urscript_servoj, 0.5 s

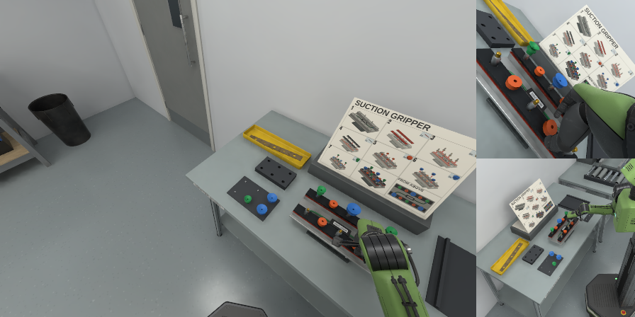R joints -12 29 128 -86 30, 393 -318 976, -5 -18 -98, 94 -34 1, 23, tips 15 20 124, 15 73 125, 7 43 74, -10 40 66. Torso joints 844. Base. Camera 128 13 1598, 66 11 -74, 17 -99 0
servoj([-0.2113, 0.4990, 2.2341, -1.4949, 0.5268])
rq_move(195)
set_thumb([0.015, 0.020, 0.124])
set_index([0.015, 0.073, 0.125])
set_middle([0.007, 0.043, 0.074])
set_ring([-0.010, 0.040, 0.066])
set_torso([0.844])
set_base([0.000, 0.000, 0.0000])

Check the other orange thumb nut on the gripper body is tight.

servoj([-0.1580, 0.5216, 2.2847, -1.6708, 0.8580])
rq_move(196)
set_thumb([0.014, 0.021, 0.125])
